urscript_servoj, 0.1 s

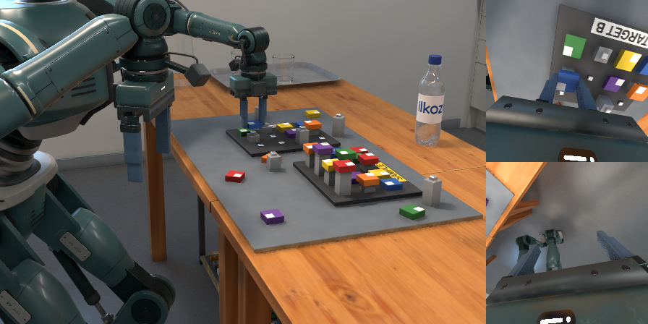R joints 81 71 -54 119 -78 115 -130, 355 -324 974, 0 0 -100, 0 -100 0, 110. L joints 74 85 -81 115 -94 85 152, 364 403 811, 0 0 -100, 85 53 0, 35. Torso joints 280. Base. Camera 678 -1183 1308, -20 92 -35, 98 21 0
servoj([1.4187, 1.2410, -0.9430, 2.0794, -1.3665, 2.0148, -2.2726]) # right
rq_move(0) # right
servoj([1.3000, 1.4856, -1.4066, 2.0108, -1.6360, 1.4821, 2.6531]) # left
rq_move(173) # left
set_torso([0.280])
set_base([0.000, 0.000, 0.0000])

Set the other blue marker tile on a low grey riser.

servoj([1.2882, 1.4852, -1.4133, 2.0122, -1.6451, 1.4661, 2.6511]) # left
rq_move(192) # left
set_base([0.000, 0.000, 0.0001])
